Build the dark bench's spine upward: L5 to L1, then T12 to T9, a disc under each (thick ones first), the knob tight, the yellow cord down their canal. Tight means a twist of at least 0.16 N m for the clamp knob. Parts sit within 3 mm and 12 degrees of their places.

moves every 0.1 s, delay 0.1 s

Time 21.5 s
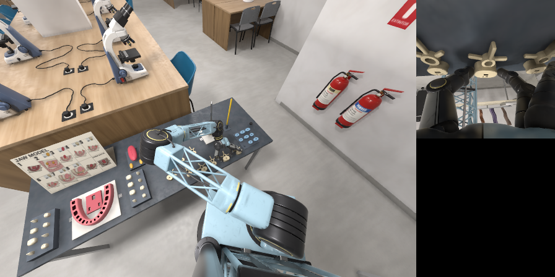C558 R533747364532585458588490546049t500463676i530624657m500535678r470624658e448626318

R500492500t500513497i500491508m500480495r500493506
R501484499t500513497i500492507r500492506e498491496
R501476499t500515496i500492506m500481495r500492506e498487495
R500473499i500492506r500492506e499483496
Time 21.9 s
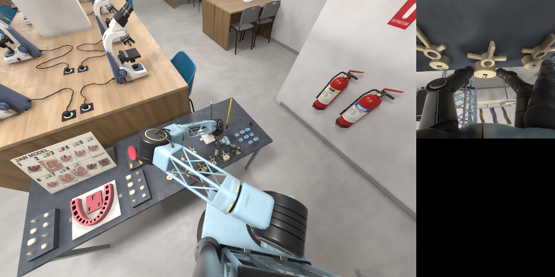C558 R534739363532585459588490546046t500464675i530612668m500533677r470614666e448622317

R500474500r500492505e500483497
R500481500i500498501m500480495r500492505e499490496
R500489500r500492505e500495498
R500495500t500514497r500492505
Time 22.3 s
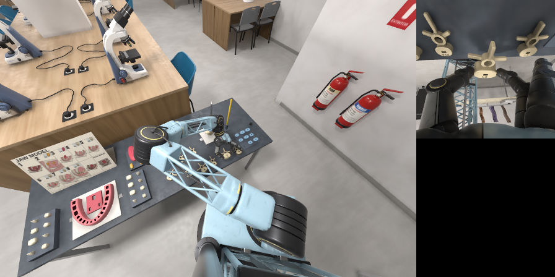C558 R534732363532585459588490546046t500464675i530608670m500533678r470604672e447617315

Ri500497502r500493504
Ri500495503
hold
hold
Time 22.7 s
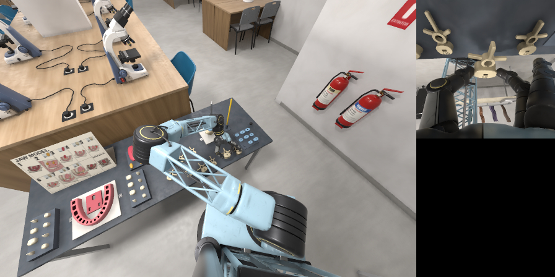C558 R534732363532585458588490546046t500464675i530603673m500533678r470599675e447617315

R497489504
R493477509501498501500i500498501r500498500
R489468513502497501500e497479489
R486462515502496501500r500498501e497479487
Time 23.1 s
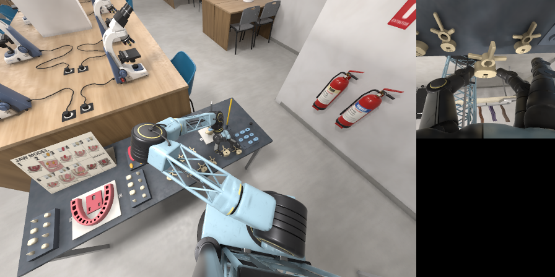C558 R531724367532586461587490548046t500464675i530602674m500533678r470597675e447611312

R483456517501496501500i500498501r500498501e498475487
R483453518501496501500e500473488
R483452518501496501500e501472488
R483452518501496501500e503473490
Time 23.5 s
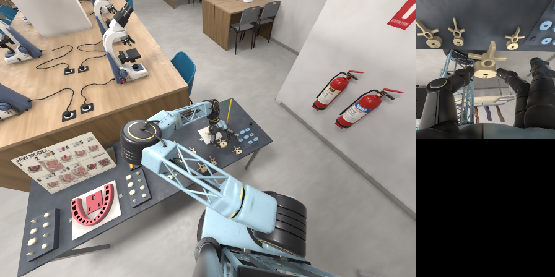C558 R522702375533588465583490554046t500464675i530600674m500533678r470595676e447599307

R483452519501496501500e503475490
R483452520501497501500e504477492
R484451520501497500500e506477495
R486451520501497500500e507478497
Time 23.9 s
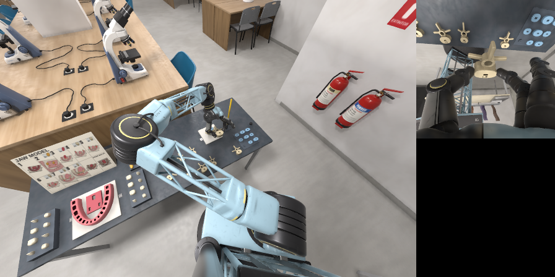C558 R515680384534589469581489558046t500464675i530600674m500533678r470595676e449588303

R487452520500497501500e509480501
R487453521500498501500e510481503
R488453524501498501500e511483507
R488454526e513485511
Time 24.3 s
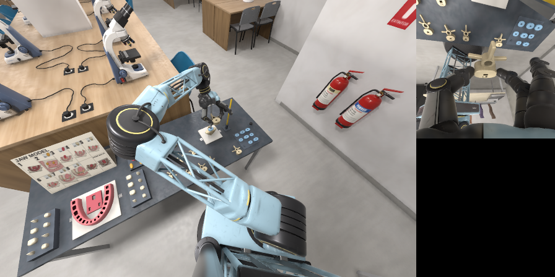C558 R509660394534590472579490561046t500464675i530600674m500533678r470595676e452580303

R488458531e515490519
R489463537499500500500e517496527
R492475544498501499500e520506539
R496490547497501499500e523515547
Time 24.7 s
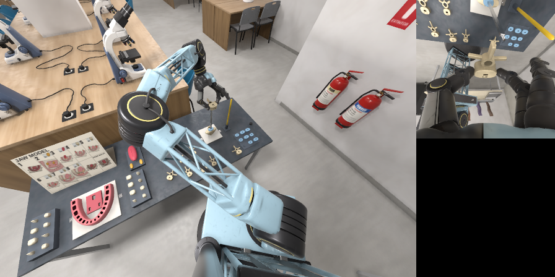C558 R505646408535589471579489561046t500464675i530600674m500533678r470595676e459578315

R499506539497501499500e519520542
R501515526497501499500
R500514513498500499500
R500509506
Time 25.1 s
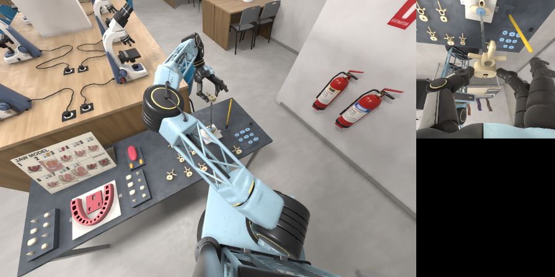C558 R505649420537587466579490561046t500464675i530600674m500533678r470595676e466586328

hold
hold
hold
hold
hold
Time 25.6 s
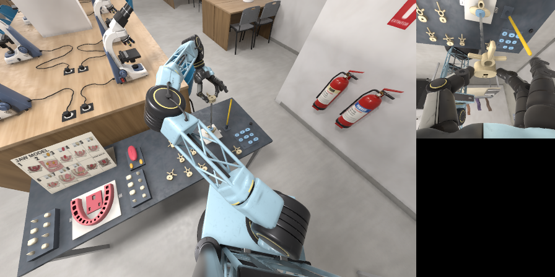C558 R504650420536587467579490561046t500464675i530600674m500533678r470595676e466586329

R500500500
R499501500
R499502500
R500503500
R501506500
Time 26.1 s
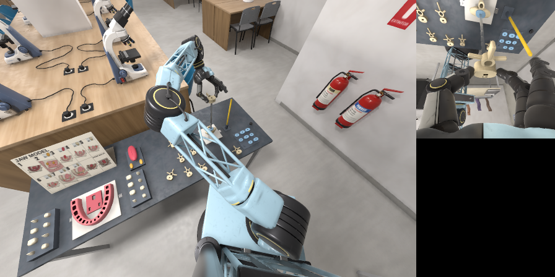C558 R504651421536587467579490561046t500464675i530600674m500533678r470595676e465587329

R501508500
R500509500
R500509500
R500509500
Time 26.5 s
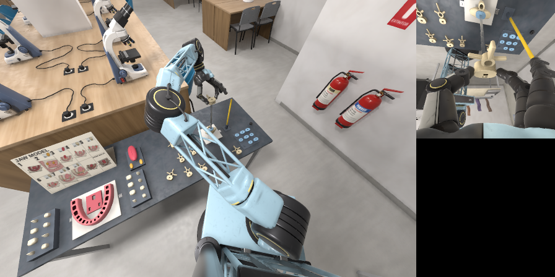C558 R504656421536587467579490561046t500464675i530600674m500533678r470595676e465588329

R500509500
R500506500
R500504500
hold
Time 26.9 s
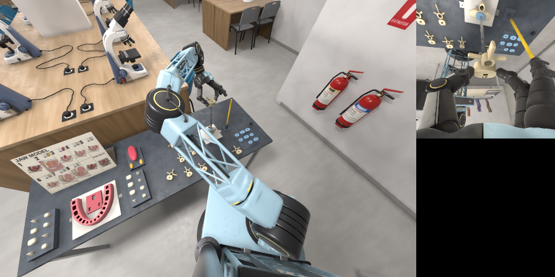C558 R504658420536587467579490561046t500464676i530600674m500533678r470595676e464589329

hold
hold
R501505500
R501513500499500500500e498510503
R501521500
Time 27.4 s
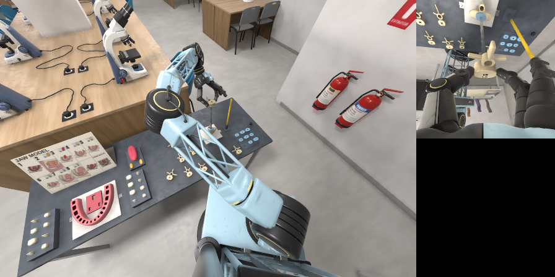C558 R504661420536587466579491561046t500464676i530600674m500533678r470595676e464591330

R501527500499500499500
R501532500
R501536500e496519504
R501537500500500500500e495522503
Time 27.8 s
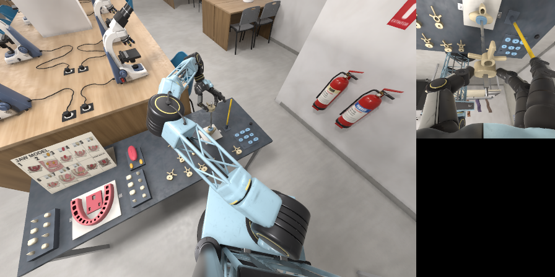C558 R504676420537586465579491561046t500464676i530600674m500533678r470595676e463598331

R500538500
R501538500
R501539500
R501539500e498521504
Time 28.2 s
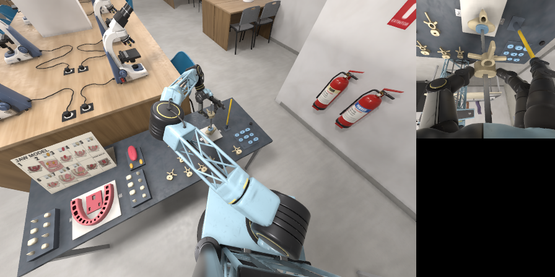C558 R504691420537586465579491561046t500464676i530600674m500533678r470595676e462607333

R501538501e498524504
R501537500e498523503
R501537500
R500538500
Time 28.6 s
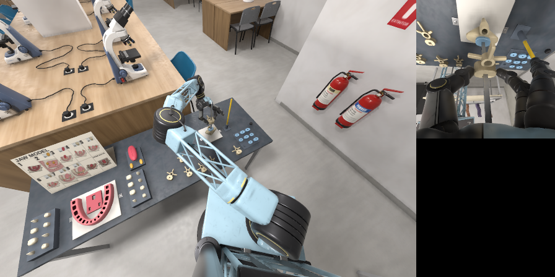C558 R504710420537586465579491561046t500464676i530600674m500533678r470595676e461617335

R500537501
R500530501e501518503
R500522500e500515502
R500514500e500510502
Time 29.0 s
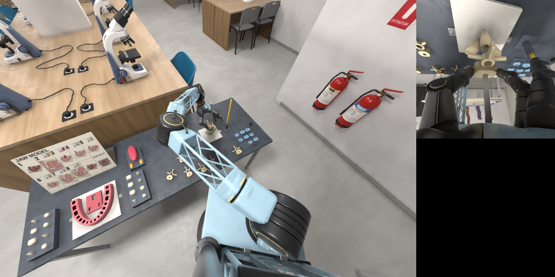C558 R504722420537586465579491561046t500464676i530600674m500533678r470595676e462624337

R500508501
hold
hold
hold
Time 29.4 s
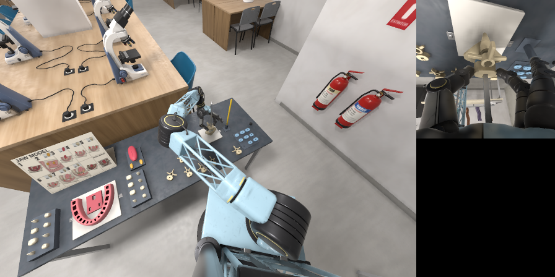C558 R504724421537586465579491561046t500464676i530600674m500533678r470595676e462626337

R500499500t500507499m500490498
Rt500501500m500499500
Rt500499500m500501500
hold
Rt500499500
Rt500499500m500501500
Rt500495500i500502499m500505500r500502499
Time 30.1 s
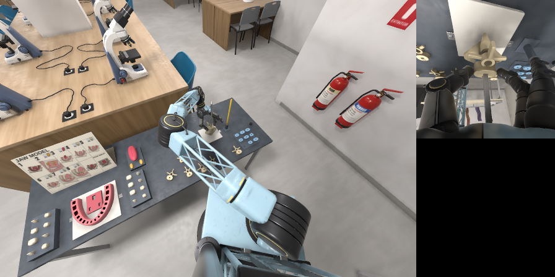C558 R504724421537586465579491561050t500462676i530600674m500535678r470595676e462626337

Rt500491500i500513492m500510500r500515492
Rt500489500i500518488m500510500r500517491
Rt500493500i500518487r500516490
Rr500516489
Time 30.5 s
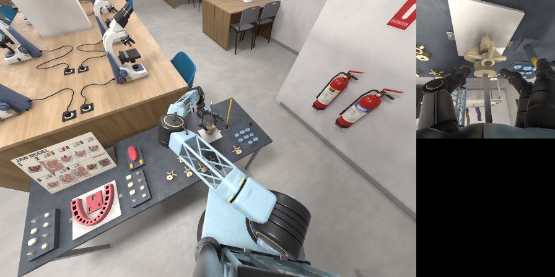C558 R504724421537586465579491561069t500453676i530616664m500545678r470611668e462626337

R500499500i500508494r500513490
R497494504i500505496
R494489510r500503497
R495483520r500504496
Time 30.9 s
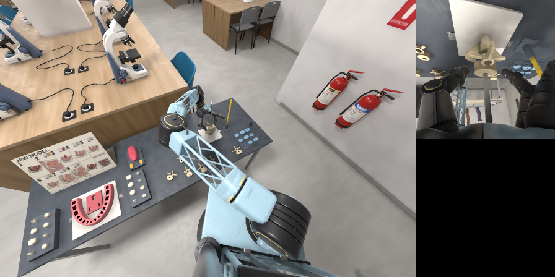C558 R502720424537586465579490561071t500452676i530624658m500546678r470621661e463625338

R499479529
R512481536501500501500e527500526
R528486539501499502500e534503531
R538492539501499502500e539504533
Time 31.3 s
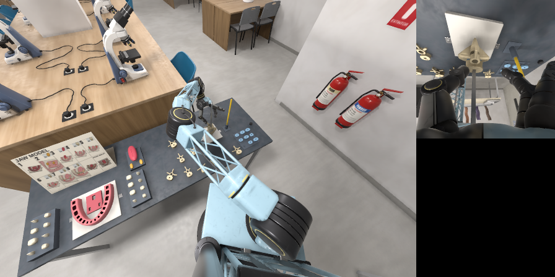C558 R509712439537587466578491562071t500452676i530624657m500546678r470621660e474624349

R543495537501498502500e540504531
R545499534501497502500e540506528
R547502532502497502500e539506525
R550503528502496502500e536504521
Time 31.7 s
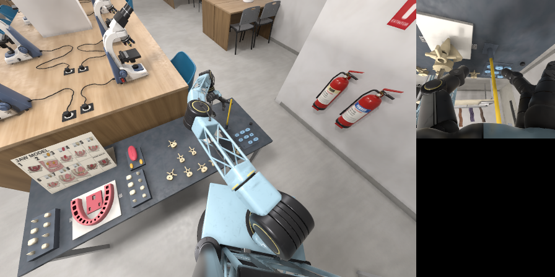C558 R526712453536588468576492564071t500452676i530624657m500546678r470621660e492627362

R551503524502495503500e532503516
R552504519503494503500
R554506514503493503500
R554505505503491503500
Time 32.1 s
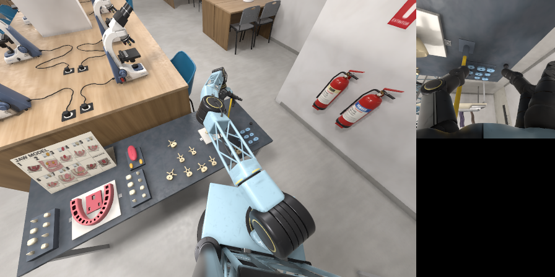C558 R552714462535590474570494571071t500452676i530624657m500546678r470621660e505627368

R555506496503490504500e499488498
R551506484503488503500e488485495
R548507473502487502500e482481491
R541509464501486501500e478480488
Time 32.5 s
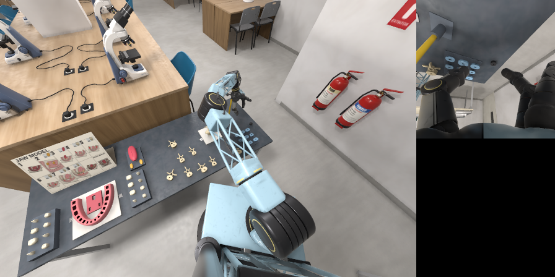C558 R573718454534593483556495583071t500452676i530624657m500546678r470621660e503621367

R537511458500486500500e478481487
R530513453499486499500e477483486
R527514450499486498500e477484485
R523515449498486497500e479487486
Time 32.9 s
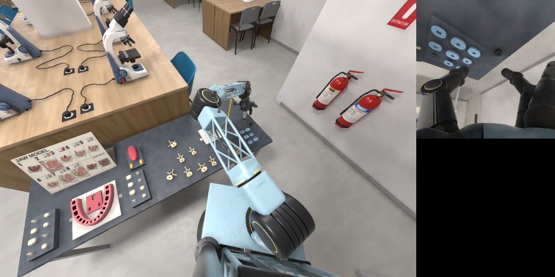C558 R587723435537592490537495593071t500452676i530624657m500546678r470621660e495613362

R522517448497487495500e481491487
R520519449497487493500e482495488
R518521451497487493500e481500488
R514521458498489493500
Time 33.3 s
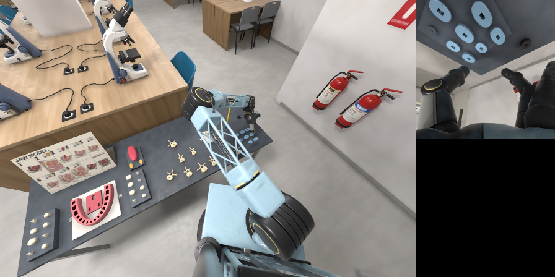C558 R596732414546589495518496598071t500452676i530624657m500546678r470621660e488609357

R511519468498491493500
R506514480498494495500
R503510490
R501506496500499499500
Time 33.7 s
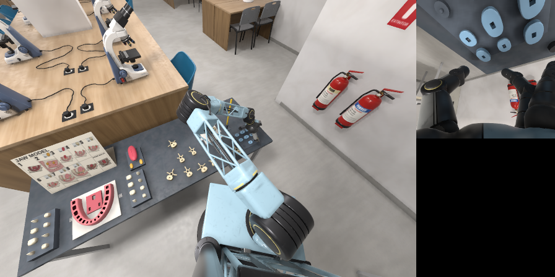C558 R598737407551586497511497599071t500452676i530624657m500546678r470621660e485611355

hold
hold
hold
hold
R500503500t500504500m500496500r500504496
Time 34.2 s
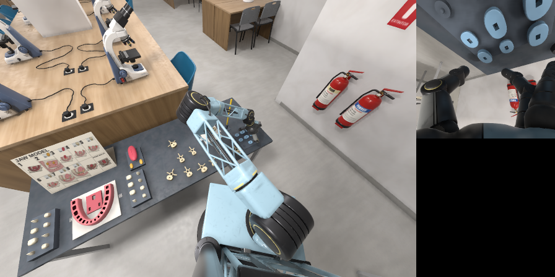C558 R598737407552586497510497599071t500452676i530624657m500546678r470621660e485612355

R500507500t500507500m500493500
R500512500t500510500m500490500
R499516499t500501500m500498500r500504496
R499517499t500505499i500499501m500493499r500503497
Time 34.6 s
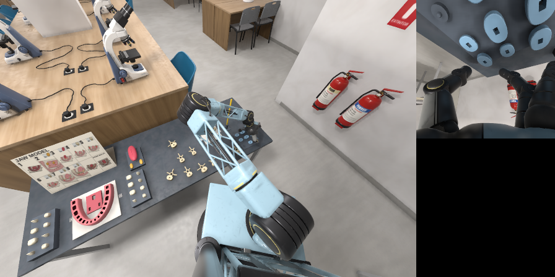C558 R598743407552586497510497599057t500458676i530624657m500539678r470620661e485615356

R500516500t500502500i500500499m500498500r500504496e502513503
R501511500t500505500m500495500e501510502
R500506500t500501500m500499500
R500503500t500505499i500502498m500491498r500504497
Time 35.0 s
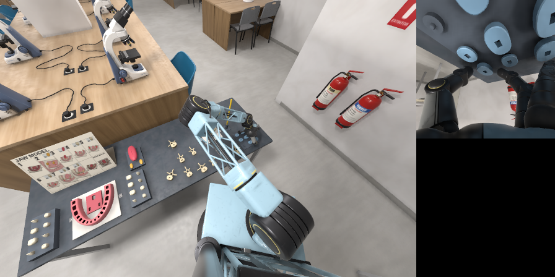C558 R598747407552585497510497599050t500462676i530620661m500535678r470619662e485619357

Rt500501500i500505496m500499500r500505495
R500500500t500503500m500497500
Rt500501500m500503501r500503497
hold
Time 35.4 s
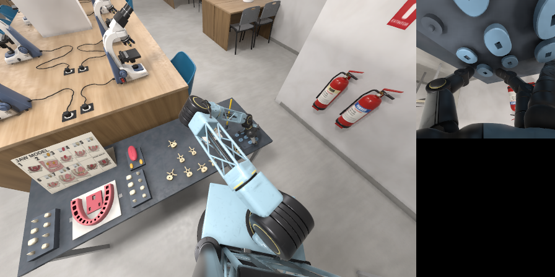C558 R598748407552586497510497599045t500464676i530623659m500532678r470624657e486619357

hold
R501500499t500503500m500496500
Rt500506500m500492500
Rt500509500m500489500
Rt500511500m500489500
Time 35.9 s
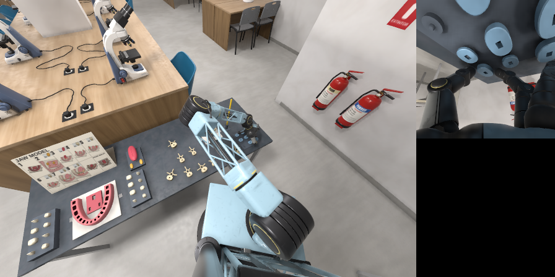C558 R598748406552586497510497599034t500469676i530623658m500527678r470625657e486619357

Rt500511500m500495500
R500499500t500501499m500496498
R501496500t500504498i500498501m500487495r500495505
R501492500t500509496i500494505m500478491r500493506
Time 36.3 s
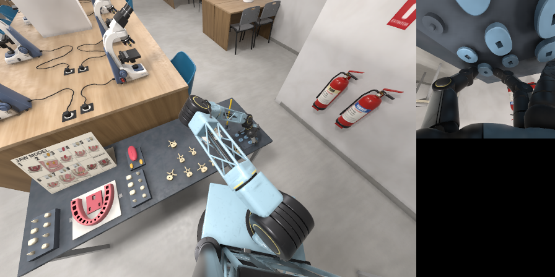C558 R598747406552586497510497599030t500472676i530622659m500525678r470624657e486618357

R500484500t500512496i500492507m500479492r500493506
R500477500t500514496i500493505m500480493r500490508
R500473500t500513496i500494504r500493505e495484494
R501475500i500495503r500495503e495487494
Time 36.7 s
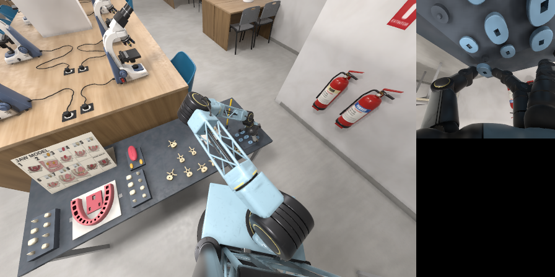C558 R598737407552586498510497599028t500472676i530611668m500523678r470609669e485612355

R500482500i500493504
R501489499i500493505r500501499
Ri500492504r500503498
R500499500
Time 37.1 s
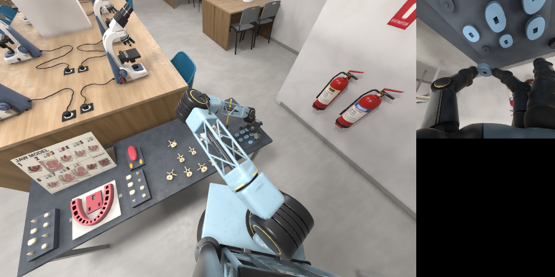C558 R599733406552586497510497599028t500472676i530604673m500523678r470603673e484608354

Ri500500499
Ri500497501
Ri500494503
hold
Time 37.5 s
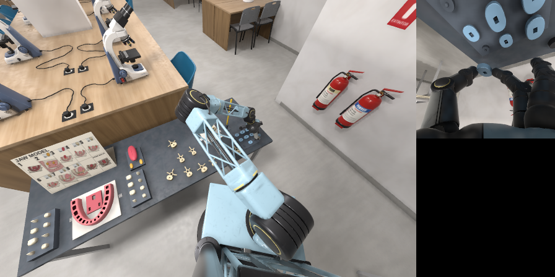C558 R599733406552586497510497599028t500472676i530597675m500523678r470604673e484608354

R499498500
R493491497500499500500
R485484495
R477476494500498500500
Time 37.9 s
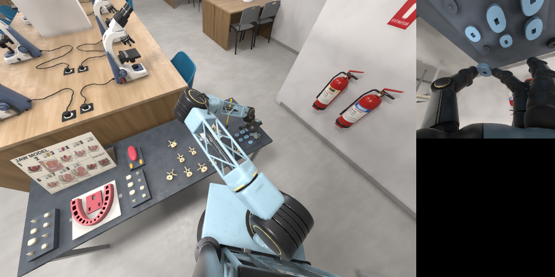C558 R594728405552586498509497600028t500472676i530595676m500523678r470604673e481605352

R470470493e475481474
R466465492499499500500e470481468
R463464491499498500500e470481465
R462464490499498500500e472479463
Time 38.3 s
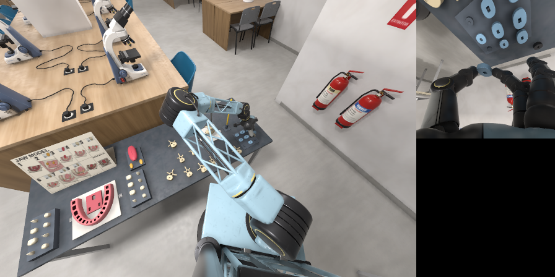C558 R579713401551586500506497600028t500472676i530595676m500523678r470604673e470596338

R462464489500498500500e474479461
R463464488499498500500e475481460
R462464488499498500500e477483460
R462464490e479485460
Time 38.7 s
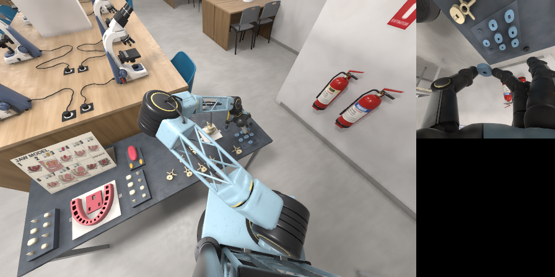C558 R565699397551586502503497600028t500472676i530595676m500523678r470604673e460586321

R462464494499499500500e481488462
R463464498e485490466
R464463503e488492471
R465462508e491493476
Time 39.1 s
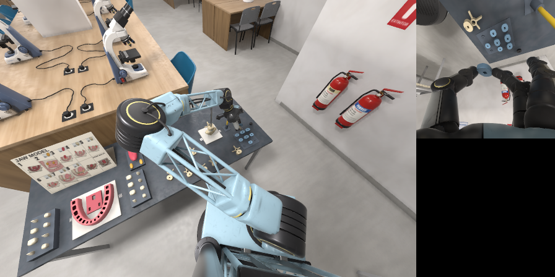C558 R548683395551586502501497600028t500472676i530595676m500523678r470604673e453580305

R466461511499500500500e494494481
R468462515e496495486
R468463519e498496492
R466466524500500499500e500499499
